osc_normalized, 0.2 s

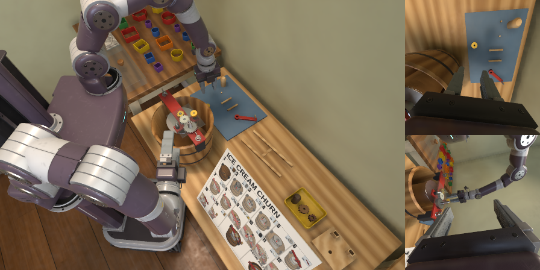R 330 -35 391, -6 100 0, 0 0 100, 94. L 394 344 196, -1 -1 -100, 91 42 -1, 39. Base. Camera 504 -405 1078, -11 50 -86, 99 9 -8

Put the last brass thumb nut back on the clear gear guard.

[0.000, 0.000, 0.000, 0.000, 0.000, 0.000, -1.00, -0.015, 0.118, -0.231, -0.003, -0.003, 0.673, 0.17, 0.000, 0.000, 0.000]
